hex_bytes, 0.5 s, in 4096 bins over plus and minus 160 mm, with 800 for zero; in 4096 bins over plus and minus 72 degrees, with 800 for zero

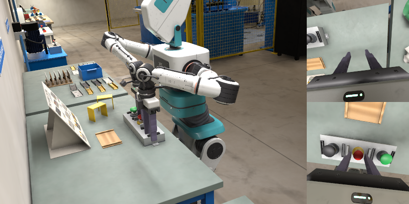R -115 666 1506, 0 100 0, -38 0 92, 51. L -58 587 1129, -1 100 0, 38 0 -92, 59. Base. Camera 1606, -3 37 93, 100 8 0

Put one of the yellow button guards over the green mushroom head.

8739EF62F8018067414978008008008008008008AF800800800
